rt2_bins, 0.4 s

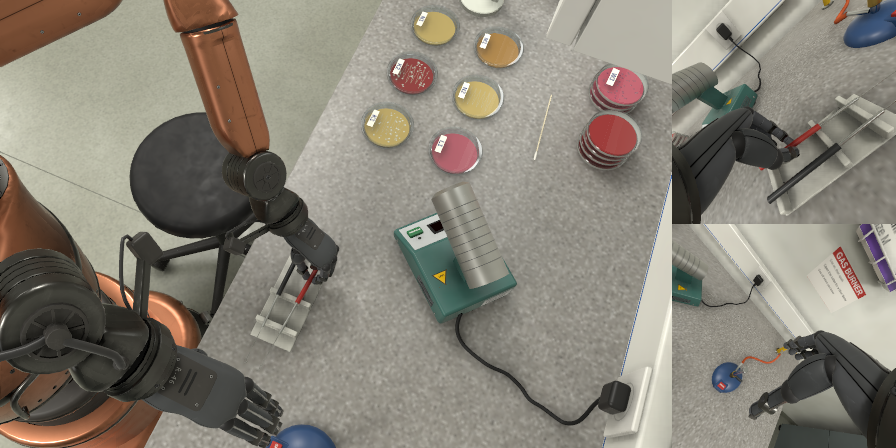R 526 22 357, 0 0 -100, 100 0 0, 81, tips 13 -10 103, 18 89 104, 3 90 105, -11 90 102. L 498 257 30, 0 -21 -98, -100 1 0, 0, tips 12 -32 104, 13 -48 105, 5 -36 60, -9 -34 53. Camera 648 -16 967, -15 37 -92, 91 40 1

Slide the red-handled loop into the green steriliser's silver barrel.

0 128 128 128 128 128 128 0 128 128 128 128 128 128 128 128 128 128 128 128 128 127 142 128 128 128 255 128 128 128 128 128 128 128 128 125 128 128 125
